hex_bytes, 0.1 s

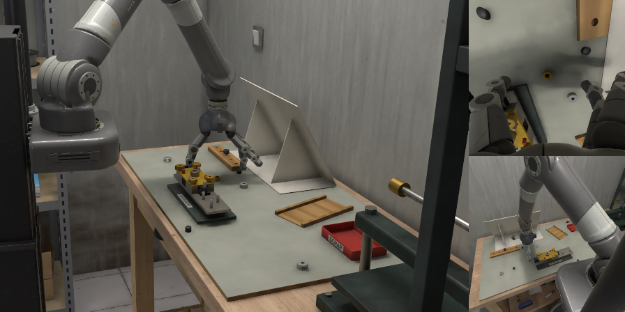R -36 641 1822, 1 100 1, 99 -1 14, 140, tips 0 -83 176, 30 124 157, 0 80 179, -30 125 157. Base. Camera 707, 1 32 95, 100 -3 0

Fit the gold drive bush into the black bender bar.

80080081480080080031980081E8048008008008007C3806800800800800800800
